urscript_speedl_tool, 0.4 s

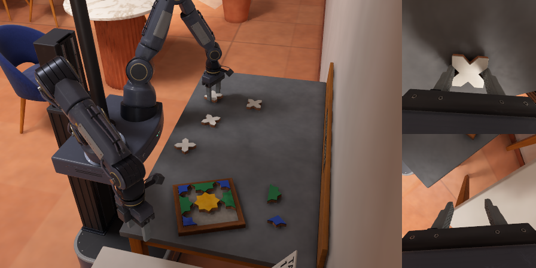R -203 914 750, 0 100 1, 72 0 -69, 60. L 30 1021 1619, 0 100 0, -64 0 -77, 55. Base. Camera 1044, -2 61 79, 100 3 0

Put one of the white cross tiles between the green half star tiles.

speedl(in_tool([0.000, 0.000, 0.000, 0.00, 0.00, 0.00]), a=5) # right
rq_move(116) # right
speedl(in_tool([0.000, 0.001, -0.025, 0.00, 0.00, 0.00]), a=5) # left
rq_move(154) # left
set_base([0.000, 0.000, 0.000])
